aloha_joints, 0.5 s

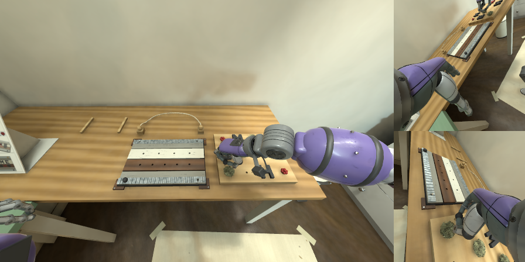R joints 84 59 -83 124 55 -47 20, 422 -111 48, 0 0 -100, 64 77 0, 5, tips 18 32 106, 19 60 108, 7 44 63, -10 42 56. L joints -32 33 72 122 96 -83 -52, 190 458 108, 0 0 -100, -86 50 0, 93, tips 15 8 124, 21 -98 127, 4 -102 125, -12 -103 122. Torso joints 440. Base. Head 0 47. Camera 162 0 500, 69 0 -73, 0 -100 0
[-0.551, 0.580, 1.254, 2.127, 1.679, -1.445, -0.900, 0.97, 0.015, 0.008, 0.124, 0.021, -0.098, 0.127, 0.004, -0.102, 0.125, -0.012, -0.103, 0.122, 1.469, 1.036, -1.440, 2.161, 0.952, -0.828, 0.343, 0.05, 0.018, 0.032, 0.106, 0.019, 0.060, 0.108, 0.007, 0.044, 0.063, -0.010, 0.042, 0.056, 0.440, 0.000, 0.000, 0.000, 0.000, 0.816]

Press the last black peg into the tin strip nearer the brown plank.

[-0.551, 0.579, 1.252, 2.127, 1.678, -1.444, -0.901, 0.97, 0.015, 0.009, 0.124, 0.021, -0.101, 0.126, 0.004, -0.103, 0.125, -0.013, -0.103, 0.122, 1.411, 0.785, -1.453, 2.251, 0.681, -1.051, 0.652, 0.00, 0.018, 0.039, 0.103, 0.019, 0.051, 0.104, 0.007, 0.044, 0.063, -0.010, 0.042, 0.057, 0.441, 0.000, 0.000, 0.000, 0.000, 0.817]
